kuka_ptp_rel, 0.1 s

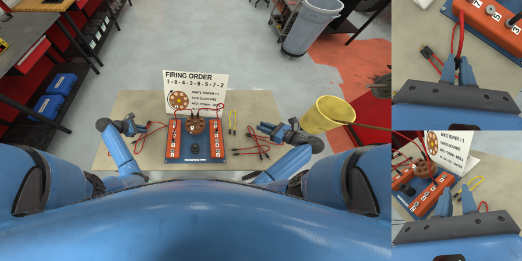R joints 53 -1 114 67 -105 109, 432 -348 221, 65 61 -44, 68 -73 0, 23. L joints 34 6 100 38 -104 90, 471 323 105, 31 -51 -80, -90 -44 -8, 14. Torso joints 806. Base. Head 0 63. Camera 94 1 832, 45 0 -89, 0 -100 0

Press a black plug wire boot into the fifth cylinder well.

R: PTP_REL {A1 -0.05, A2 -0.01, A3 0.02, A4 -0.03, A5 0.04, A6 0.02}
L: PTP_REL {A1 -1.02, A2 -2.36, A3 0.03, A4 4.49, A5 3.36, A6 1.37}
L: GRIP(0.0)
